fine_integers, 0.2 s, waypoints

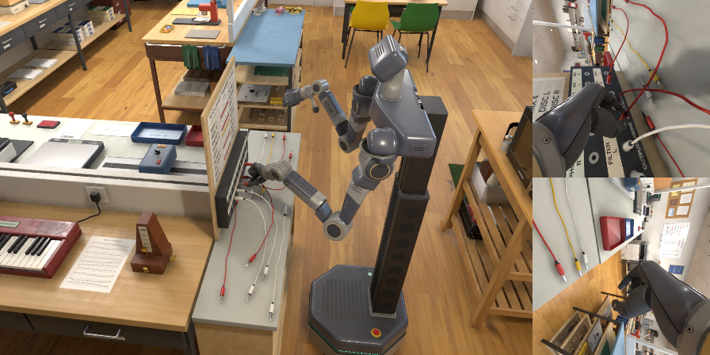R 426 -567 191, 23 -67 -71, 95 32 0, 12, tips 15 28 125, 15 66 125, 6 43 74, -10 40 66, -21 39 60. L 550 -7 103, 69 4 -72, -6 100 0, 1, tips 12 -36 124, 16 -60 125, 7 -45 63, -10 -42 56, -22 -42 51. Base. Camera 316 1390 1222, 9 -79 -61, -99 -11 -1
42571,-56735,19146,14158,19825,-5902,1213,1464,2758,12474,1498,6647,12532,628,4296,7390,-975,4036,6616,-2138,3910,5961,55049,-726,10262,-751,23725,290,119,1174,-3599,12354,1581,-5953,12522,681,-4483,6275,-1033,-4249,5599,-2187,-4165,5085,0,0,0

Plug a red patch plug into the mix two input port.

42530,-56733,19165,14155,19823,-5907,1173,1470,2759,12478,1483,6611,12524,610,4354,7361,-977,4036,6617,-2072,3911,5899,55571,-737,10268,-726,23730,272,13,1310,-4332,12140,1678,-5251,12300,675,-4486,6338,-1054,-4278,5581,-2131,-4099,5094,37,-4,3
